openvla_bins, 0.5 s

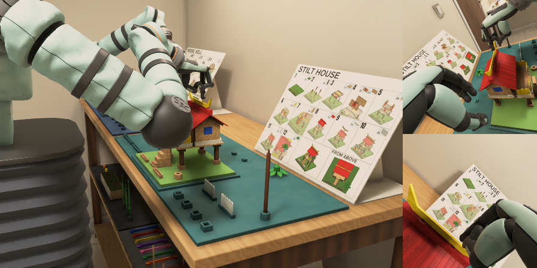R 2 -98 974, 24 86 45, 87 -39 28, 0, tips 18 37 68, 14 41 105, 5 37 63. L -88 -181 1140, -6 100 -3, -88 -4 47, 30, tips 12 -18 105, 18 -61 105, 4 -60 106. Base. Camera 388, 0 -96 -28

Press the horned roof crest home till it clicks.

126 135 129 128 128 128 0 128 128 128 128 128 128 128 128 128 128 128 128 128 128 128 95 128 128 128 128 128 128 128 128 128 128 128 128
